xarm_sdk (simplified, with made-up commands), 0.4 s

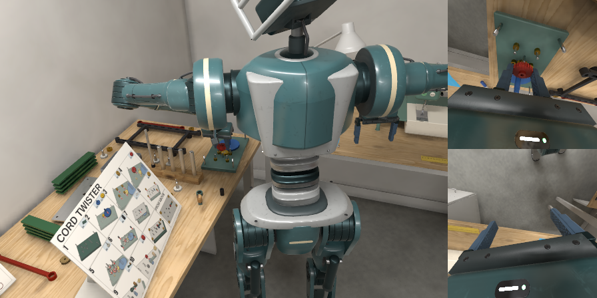R 273 -332 149, 0 0 -100, 0 100 0, 110. L 404 205 84, 32 -10 -94, 30 95 0, 37. Base. Camera -817 171 869, 84 2 -55, -3 -100 -7
right.set_servo_cartesian([273.3, -331.9, 149.1, 180.0, 0.1, 180.0])
right.set_gripper_position(850)
left.set_servo_cartesian([403.8, 205.3, 83.8, -179.9, 19.9, 162.5])
left.set_gripper_position(285)
base.move(0.0, 0.0, 0.0)

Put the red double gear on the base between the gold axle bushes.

right.set_servo_cartesian([273.2, -332.1, 149.4, 180.0, 0.1, 180.0])
left.set_servo_cartesian([414.4, 204.6, 69.5, -180.0, 20.0, 162.4])
left.set_gripper_position(261)
base.move(0.2, -0.1, 0.0)
